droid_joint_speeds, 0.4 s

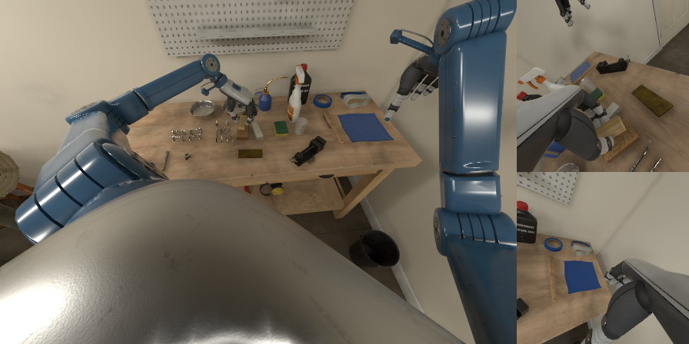R joints 61 2 -35 90 16 -109 37, 833 21 1193, 0 0 -100, 100 0 0, 136, tips 21 -15 175, 30 148 177, 6 149 178, -18 150 173, -40 147 146. L joints 14 70 -12 91 101 -70 -55, 638 573 967, 0 -1 -100, -57 82 -1, 29, tips 21 -42 177, 33 -91 178, 9 -92 178, -15 -60 80, -31 -60 73. Torso joints 455. Camera 115 50 1557, 45 36 -82, 62 -78 0

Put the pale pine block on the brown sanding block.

[0.00, 0.00, 0.00, 0.00, 0.00, 0.00, 0.00, 0.00, 0.000, 0.000, 0.000, 0.000, 0.000, 0.000, 0.000, 0.000, 0.000, 0.000, 0.000, 0.000, 0.000, 0.000, 0.000, -0.02, -0.02, -0.01, -0.02, -0.01, 0.02, -0.03, 0.90, 0.000, 0.000, 0.000, 0.000, 0.000, 0.000, 0.000, 0.000, 0.000, 0.000, 0.000, 0.000, 0.000, 0.000, 0.000, 0.000]
